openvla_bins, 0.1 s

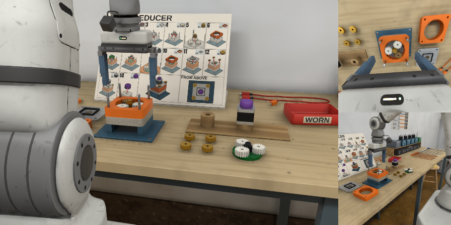R -98 -77 788, 1 94 35, -98 -7 21, 110. Base. Camera 334, -1 -94 -35

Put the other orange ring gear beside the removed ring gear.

128 133 130 128 128 128 255 128 128 128
